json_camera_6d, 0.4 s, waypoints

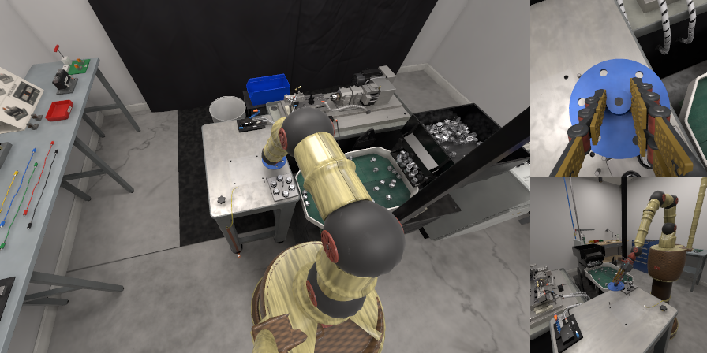R 48 -108 1137, 8 -7 99, 99 12 -7, 29. Base. Camera 1036, 0 -53 -85
{"arm": {"position": [0.048, -0.108, 1.137], "rotation": [0.110, -0.991, -0.081, 0.991, 0.116, -0.070], "gripper": 0.029}, "base": [0.000, 0.000, 0.000]}

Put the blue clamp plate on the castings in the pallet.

{"arm": {"position": [0.093, -0.070, 1.114], "rotation": [0.117, -0.990, -0.081, 0.990, 0.123, -0.075], "gripper": 0.000}, "base": [0.000, 0.000, 0.000]}
